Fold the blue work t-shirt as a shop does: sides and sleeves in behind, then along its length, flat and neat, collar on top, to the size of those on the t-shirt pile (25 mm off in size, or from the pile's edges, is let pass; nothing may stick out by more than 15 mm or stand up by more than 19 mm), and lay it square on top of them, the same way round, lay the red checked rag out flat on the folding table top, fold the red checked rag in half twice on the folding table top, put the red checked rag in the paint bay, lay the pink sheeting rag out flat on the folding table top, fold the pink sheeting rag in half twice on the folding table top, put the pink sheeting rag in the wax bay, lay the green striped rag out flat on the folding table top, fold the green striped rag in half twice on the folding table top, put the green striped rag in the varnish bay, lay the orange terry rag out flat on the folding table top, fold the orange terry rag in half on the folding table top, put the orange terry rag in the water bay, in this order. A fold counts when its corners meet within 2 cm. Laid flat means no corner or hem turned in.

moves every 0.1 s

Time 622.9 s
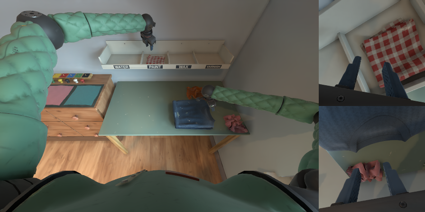C553 R607671380547588500501500600041e672583299 L480596480500588547576531442040e393529360 E500552

L497507510500486493500
L497508510500486492500
L496510510500487492500
L495511510500486493500
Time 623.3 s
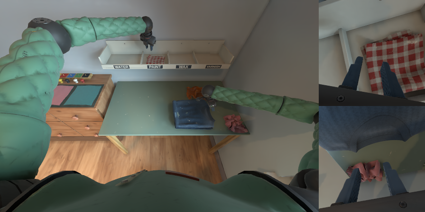C553 R607671380547588500501500600041e672583299 L479600485500589546589521460033e396534362 E500552

L496511509501486493500
L496512509501486492500e519516507
L497512509500487492500
L497513510500487493500
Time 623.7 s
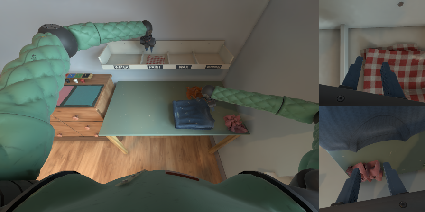C553 R607671380547588500501500600041e672583299 L478607490500589546597510480033e399539363 E500552

L497515509500486493500
L497513508501486493503
L497510505501489494500
L497507503500493496500
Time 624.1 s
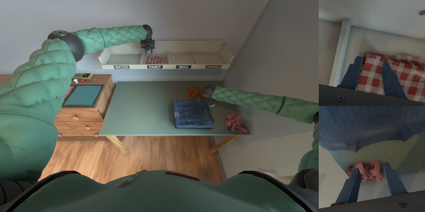C553 R607671380547588500501500600041e672583299 L477613493500589547600501498036e402544364 E500552

L497502501500496498496
hold
hold
hold
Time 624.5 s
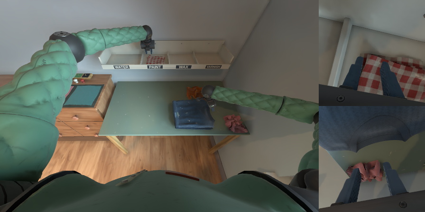C553 R607671380547588500501500600041e672583299 L477613494500589546600500500032e403545364 E500552

hold
hold
L499500499
L499502499
L499505498
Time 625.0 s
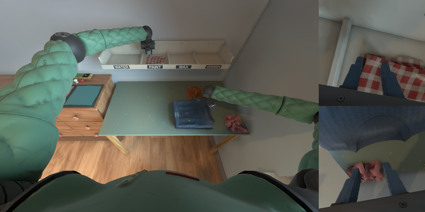C553 R607671380547588500501500600041e672583299 L477615494500589546600500500032e403546364 E500552

L499507498
L499509499e515510505
Re496502506 L499509499501500500505
L499507499
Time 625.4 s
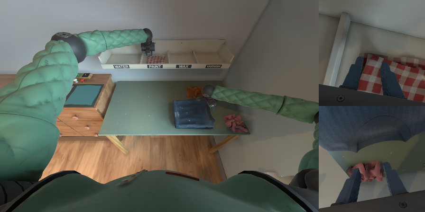C553 R607671380547588500501500600041e672583299 L477619494500588547600500500032e404546364 E500552

L500506499
L499508499
L499504500500500500497
hold
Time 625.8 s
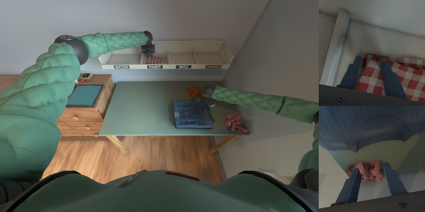C553 R607671380547588500501500600041e672583299 L477622495500588547600500500035e405548365 E500552

L500499498
hold
hold
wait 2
L499498499500500500493
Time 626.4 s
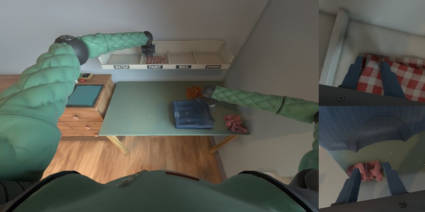C553 R607671380547588500501500600041e672583299 L477622494500588547600500500034e405548365 E500552

hold
hold
hold
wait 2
L498498498500500499490
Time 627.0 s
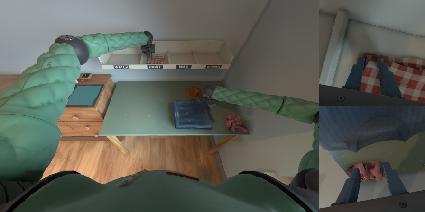C553 R607671380547588500501500600041e672583299 L477622495500588547600500500027e405548365 E500552

L498498498500500499490
L499498499500500500503
hold
L499498498500500500490
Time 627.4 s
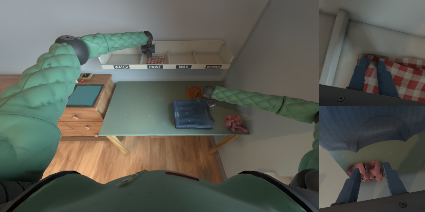C553 R607671380547588500501500600041e672583299 L477622495500588547600500500020e405549365 E500552

L498498498500500500493
hold
hold
L499498498500500500495
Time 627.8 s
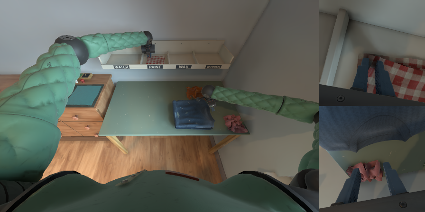C553 R607671380547588500501500600041e672583299 L477622495500588547600500500013e405549365 E500552

hold
hold
hold
L499498498501500500495
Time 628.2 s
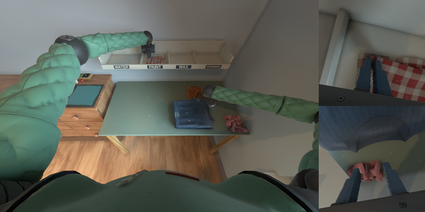C553 R607671380547588500501500600041e672583299 L477622495500588547600500500002e405549365 E500552

hold
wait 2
L499499499
hold
hold
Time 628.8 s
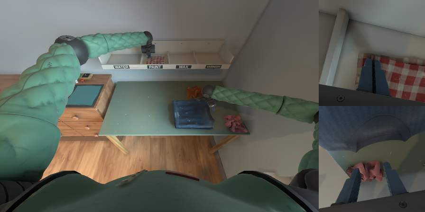C553 R607671380547588500501500600041e672583299 L477622495500588547600500500002e405549365 E500552

hold
L498496499
L497494499
L496494498
L496495498
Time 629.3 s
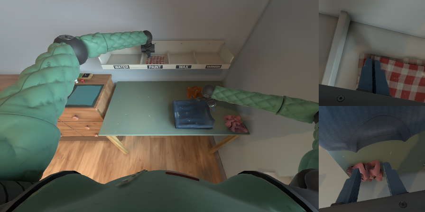C553 R607671380547588500501500600041e672583299 L476621495500588547600500500002e404548364 E500552

L496497498
L496498498
L496499498
L495499499
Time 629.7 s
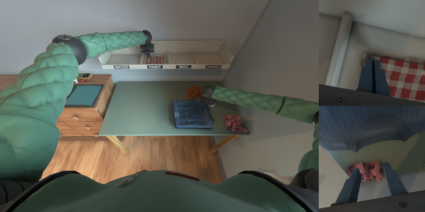C553 R607671380547588500501500600041e672583299 L475621494500588547600500500002e403548364 E500552

L494500499
L494500499
hold
hold
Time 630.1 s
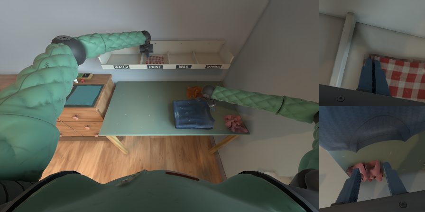C553 R607671380547588500501500600041e672583299 L474621495500588547600500500002e403549364 E500552

hold
hold
L498498498500500500514
L496498498
L495499498
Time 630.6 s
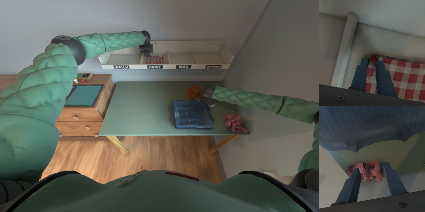C553 R607671380547588500501500600041e672583299 L473621495500588547600500500016e402549364 E500552

L494499498500500500510
L495498498
L496497498500500500503
L498495496
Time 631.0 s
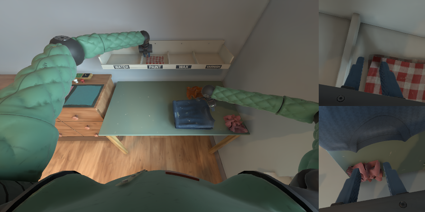C553 R607671380547588500501500600041e672583299 L471621494500588547600500500029e401549363 E500552

L498491495500500500503
L499487493
L499485491500500499503
L498485491
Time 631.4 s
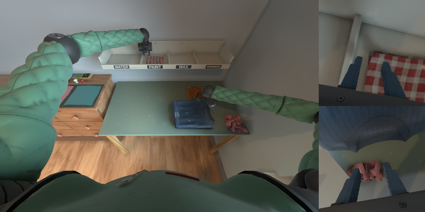C553 R607671380547588500501500600041e672583299 L471616492500588547600500500035e398546363 E500552

L500485492500499499504
L506485493499497499500
Re495504506 L513485493498496498504e521497506
L520484494499496498500
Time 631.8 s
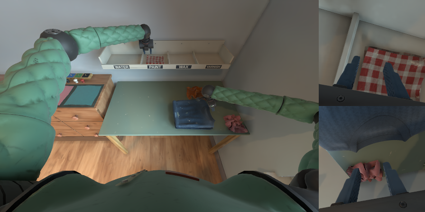C553 R608671380547588500501500600041e672583299 L476610489500589546600498505043e398543363 E500552

L526482494499496498505
L531483493499496498500
L534482494499496498500
L529484495499496498500e535500508
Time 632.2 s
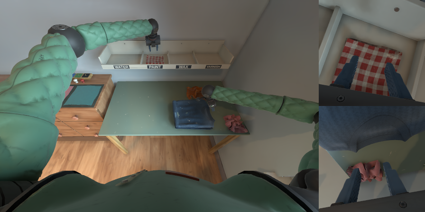C553 R607671380547588500501500600041e672583299 L490603487500590544599495511048e406540365 E500552

L521488496e531498507
L510492497500499499500e522504505
L502496498500499499505e517507504
Le514508503
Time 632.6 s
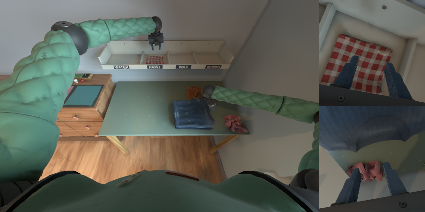C553 R607671380547588500501500600041e671583299 L494601487500590544599494513048e410537366 E500552

L499499498
hold
L499499498500501500497
hold
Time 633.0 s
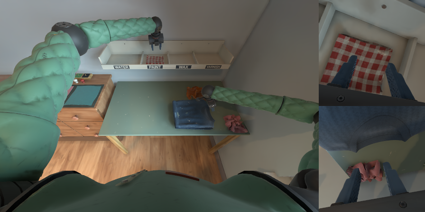C553 R607672380547588500501500600041e672583299 L494602487500590544599494512052e410538366 E500552

L499498499500500500500
hold
hold
L506512501499502501494
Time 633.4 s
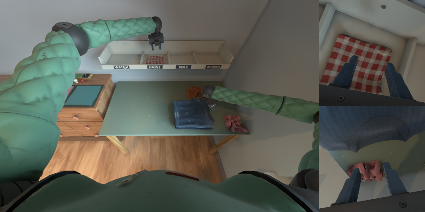C553 R607671380547588500501500600041e672583299 L494602487500590544599494512044e410538366 E500552

L513525503499504502489
L515528503499505503500
L511524503499505503495
L507520502499505503500e533518505
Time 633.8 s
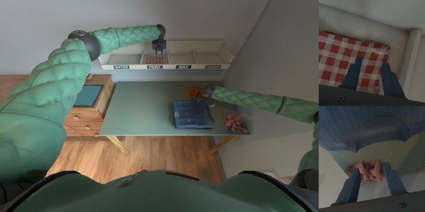C553 R607672380547588500501500600041e671583299 L500615489499591541600498505034e418545367 E500552

L504517501499505502500e530515504
L501513500499503501500e524516501
L499511499
L499508499
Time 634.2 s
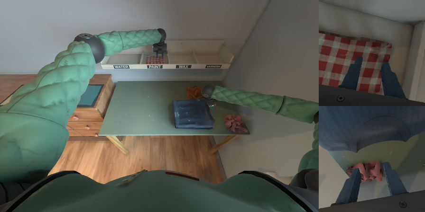C553 R607671380547588500501500600041e671583299 L501620490499592540600500501034e423548368 E500552

L499507499
L499506498
L499504498
L499503498
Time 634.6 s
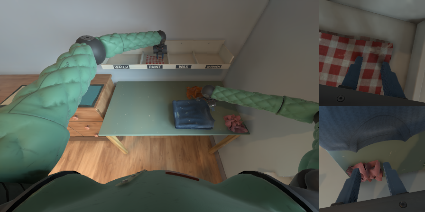C553 R607671380547588500501500600041e671583299 L501623490499592540600500501034e423550368 E500552

L499504498
L499504499500501500500
hold
hold
L499503498500500501494
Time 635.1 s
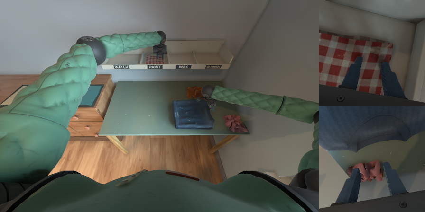C553 R607671380547588500501500600041e671583300 L501623491500591541600500500034e423551368 E500552

L499502498500500501490
L499502498500500500490
L499502498499500500490
hold
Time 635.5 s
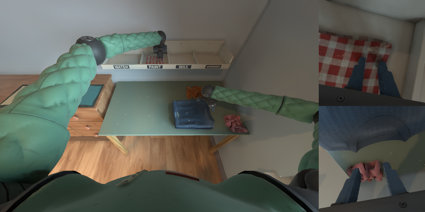C553 R607671380547588500501500600041e671583299 L502623490500591540600500500023e423550368 E500552

L497502498500500501497
hold
L497502499500500500496
hold
